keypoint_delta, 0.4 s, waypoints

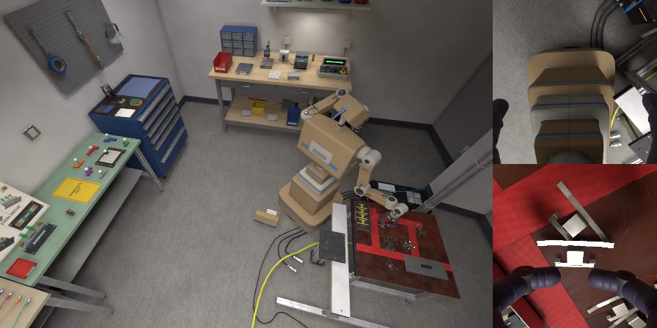R 989 1630 680, 0 100 0, 72 0 -69, 23, tips 0 -21 130, 0 19 130. L 815 1335 1282, 0 100 0, 61 0 -79, 126, tips 0 75 146, 0 -74 147. Base. Camera 1673, -3 78 62, 100 4 0

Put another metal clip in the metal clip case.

R501542501497499504504499498t500500500i500501501 L500500500 B500500500
